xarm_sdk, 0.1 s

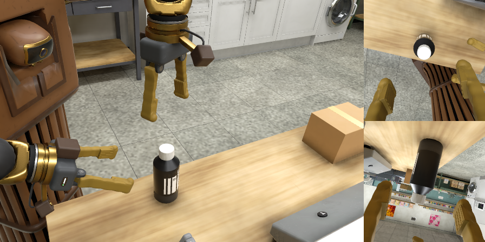R 421 -142 123, 65 63 -42, -70 71 0, 85. L 492 -68 247, 0 0 -100, -27 -96 0, 84. Camera 653 -502 521, -23 79 -57, 95 31 4
right.set_servo_cartesian([421.1, -142.0, 122.9, -179.8, 65.0, -135.3])
right.set_gripper_position(725)
left.set_servo_cartesian([492.3, -68.1, 247.3, 179.8, 0.1, -15.7])
left.set_gripper_position(716)

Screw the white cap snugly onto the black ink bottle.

finish()
